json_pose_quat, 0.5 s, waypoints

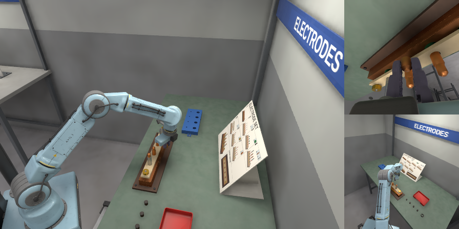R 654 78 979, -7 16 -98, -91 -42 0, 15. Base. Camera 361 -713 1734, 31 77 -56, 92 -38 -1
{"arm": {"position": [0.654, 0.078, 0.979], "rotation": [0.047, -0.839, 0.536, 0.072], "gripper": 0.015}, "base": [0.000, 0.000, 0.000]}

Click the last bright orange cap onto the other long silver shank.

{"arm": {"position": [0.669, 0.193, 1.019], "rotation": [0.048, -0.840, 0.536, 0.074], "gripper": 0.000}}
